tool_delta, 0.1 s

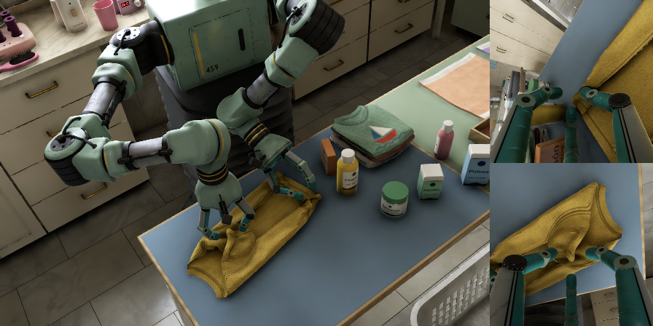R -139 806 640, 3 100 -3, -96 3 26, 50, tips 0 -33 146, 29 17 146, -29 16 146. L 39 827 746, 62 52 -59, -78 42 -46, 32, tips 0 24 147, 21 -12 147, -21 -12 147. Base. Camera 1704, -9 70 71, 99 12 0

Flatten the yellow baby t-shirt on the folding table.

R507512477499499503500t500500500i500500500m499500500 L509494486494488500500t500501500i500500500m500500500
